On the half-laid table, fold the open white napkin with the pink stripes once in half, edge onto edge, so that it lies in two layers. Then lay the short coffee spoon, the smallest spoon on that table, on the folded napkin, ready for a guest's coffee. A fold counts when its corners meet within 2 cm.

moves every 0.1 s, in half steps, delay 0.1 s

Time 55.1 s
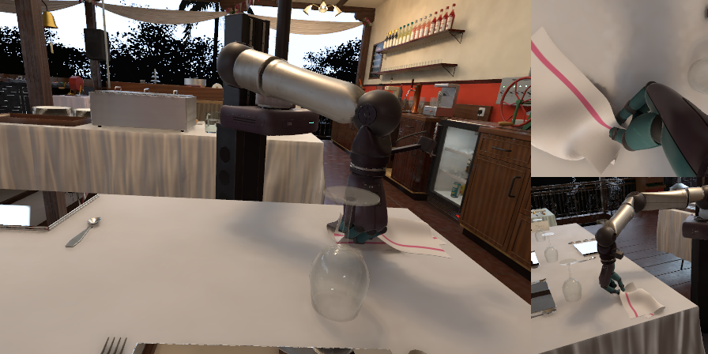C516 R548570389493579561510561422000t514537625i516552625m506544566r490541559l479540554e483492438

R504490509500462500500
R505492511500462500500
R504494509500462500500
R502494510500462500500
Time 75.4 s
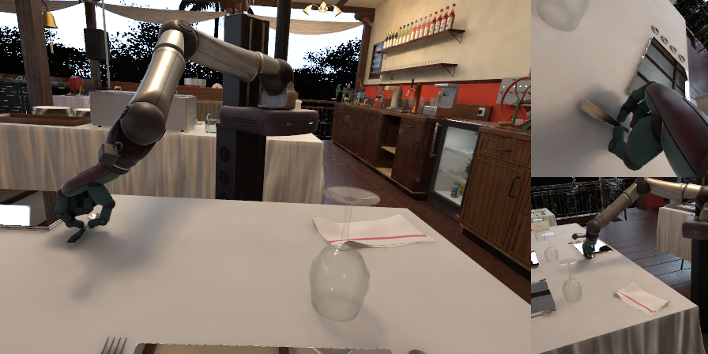C516 R416574388500600500400500490000t518534606i519556608m507544565r490541558l479540553e440477469

R501454502
R501452502
R501458502
R501474502
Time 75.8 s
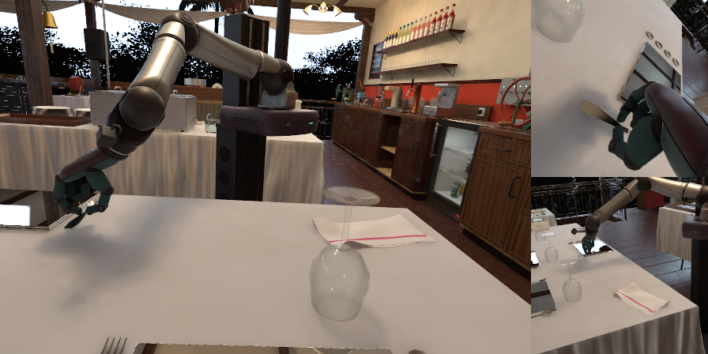C516 R416567388500600500400500490001t518534606i519556608m507545564r490542557l478541552e440473471

R501486502
hold
hold
hold
R545498506500484500500
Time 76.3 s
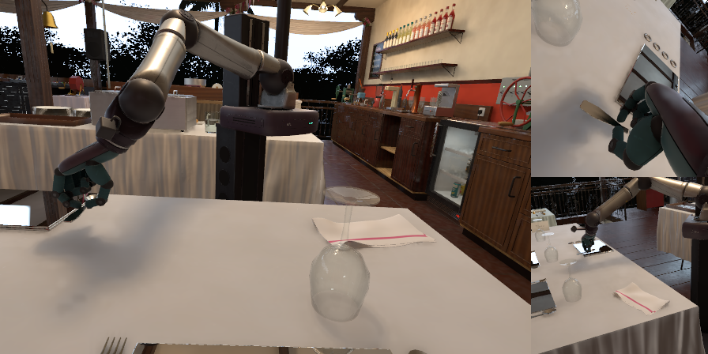C516 R416565388500600500400500490001t518534606i519556608m507545564r490542557l478541552e440471471

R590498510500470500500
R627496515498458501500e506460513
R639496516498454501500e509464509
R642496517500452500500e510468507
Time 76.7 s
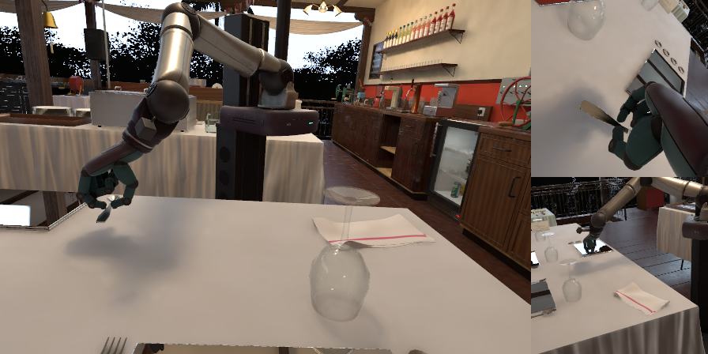C516 R430565389500600500403500474001t518534606i519556608m507545564r490542557l478541552e441467472

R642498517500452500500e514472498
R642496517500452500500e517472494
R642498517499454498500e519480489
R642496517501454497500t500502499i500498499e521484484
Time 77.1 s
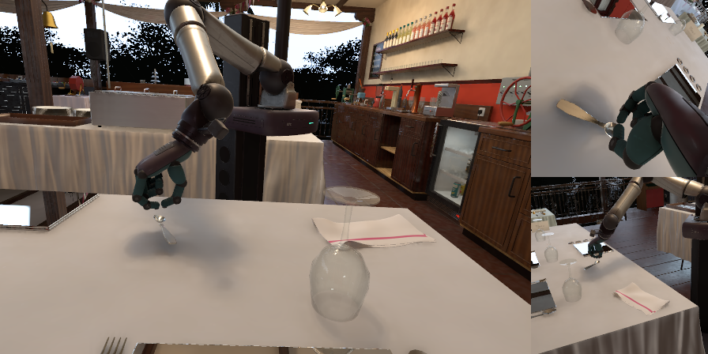C516 R454564391499600499414499449000t518537605i519553606m507545564r490542557l478541552e443462473

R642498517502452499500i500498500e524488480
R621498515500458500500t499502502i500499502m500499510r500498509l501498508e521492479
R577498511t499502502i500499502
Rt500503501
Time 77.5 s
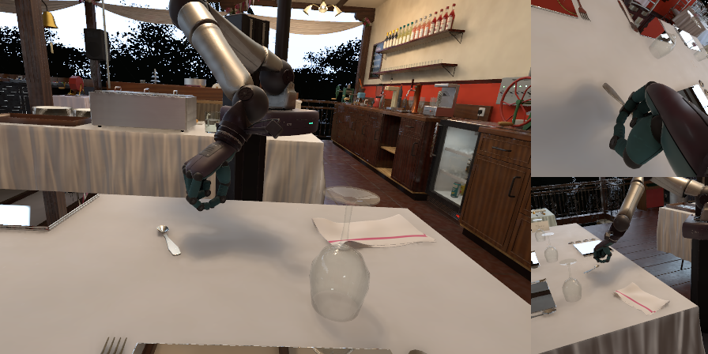C516 R476564393500600500430500428000t518538606i519552607m507543569r490541562l479540556e447459469

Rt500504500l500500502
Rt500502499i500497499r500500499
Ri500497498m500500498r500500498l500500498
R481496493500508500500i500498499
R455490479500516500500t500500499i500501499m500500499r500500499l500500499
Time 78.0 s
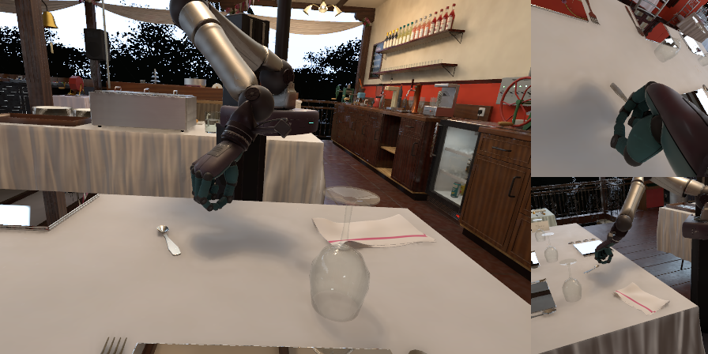C516 R478564394500600500432500427000t517540607i519552608m507543574r490540565l479539560e448459469

R430486466500526500500t500492501i499510500m500500502r500500501l500500501
R413484458500532500500t500495500i499506500r500500502e494510501
R413500458500534500500t500490501i498512500e494526492
R422524463500530500500t500493500e494540483
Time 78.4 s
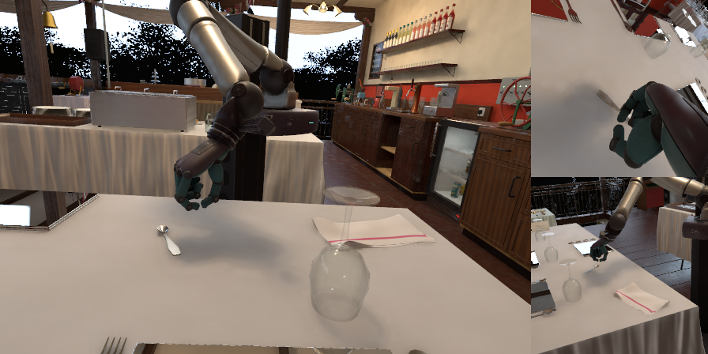C516 R469562389500600500424500435001t517535607i518558608m507543574r490540565l479539559e447459469

R445550475500522500500e495550478
R470562487i500502500
R489552496
R498530501
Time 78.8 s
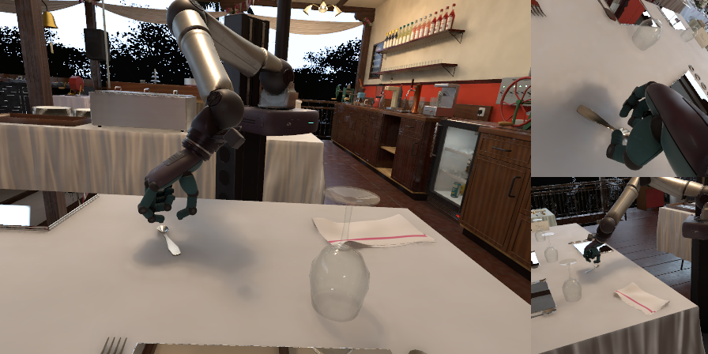C516 R458569384501600500415501447011t517528607i517565608m507544574r490540566l479539559e446467466

hold
R501502502
hold
hold
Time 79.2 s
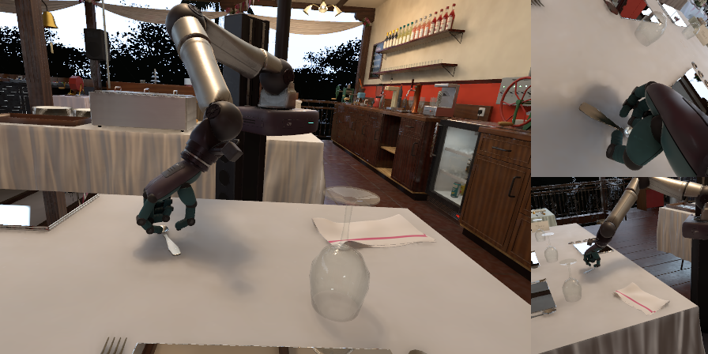C516 R457573384500600500415500447011t517528607i518565608m507544574r490540566l479539559e447469465

hold
R498504501
R497508499500498500500
R496512500
R498510501
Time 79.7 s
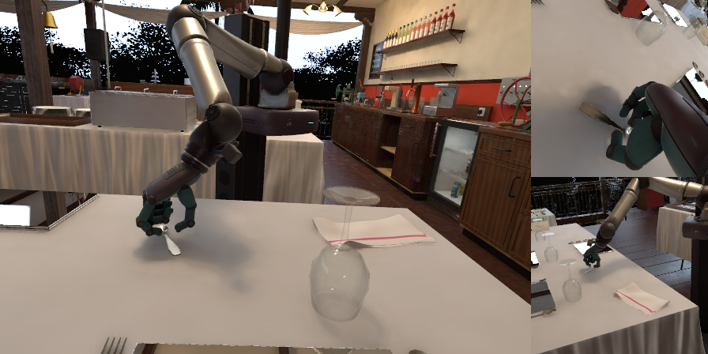C516 R457574383500600500415500447011t517528607i518565608m507544574r490540566l479539559e447470464

R499510503
R501510502
R501512502
R501512502
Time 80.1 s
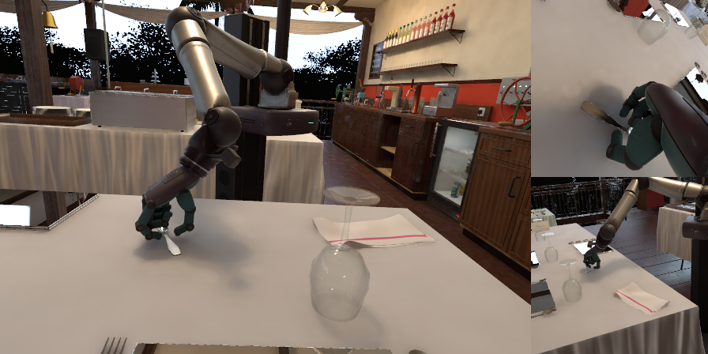C516 R457576383500600500415500447011t517528607i518565608m507544574r490540566l479539559e446471464

R501512502
R501510502
R501510502
R501498502
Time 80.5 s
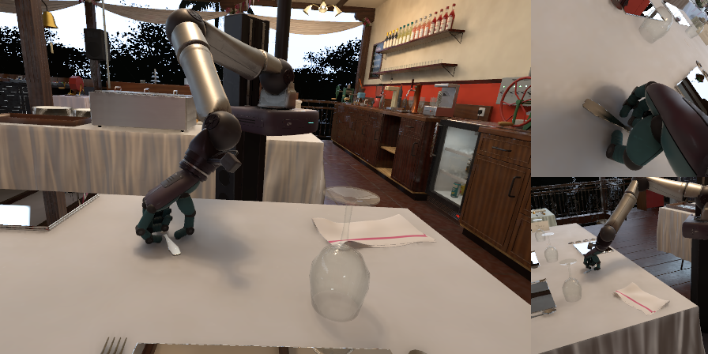C516 R457577383500600500415500447011t517528606i518565607m507544574r490540566l479539559e447472463

hold
hold
Ri499501501
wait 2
Rt500505500i500495501
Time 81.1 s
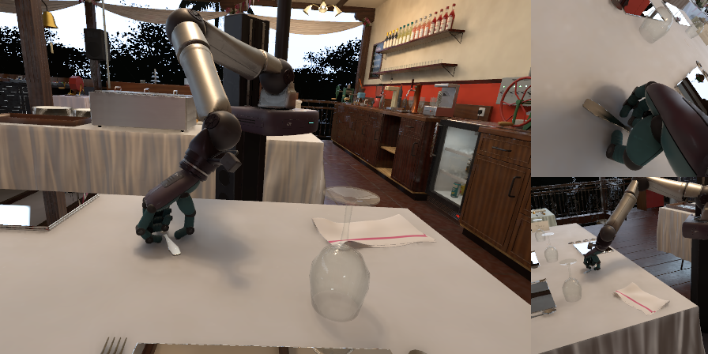C516 R457577383500600500415500447011t517528607i517565608m507544574r490540566l479539559e447472463

hold
hold
Rt500502500i501494500
Rt500501500i501494500
